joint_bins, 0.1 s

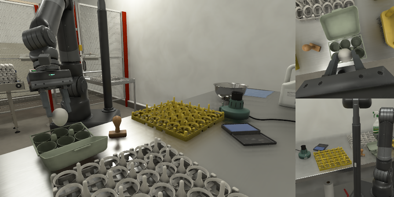R joints 4 0 18 128 19 36 134, 475 151 117, 24 26 -93, 72 -70 -1, 43. Camera 951 438 276, -97 -3 -24, -3 100 -1

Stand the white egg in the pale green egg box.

128 129 128 132 129 123 127 88
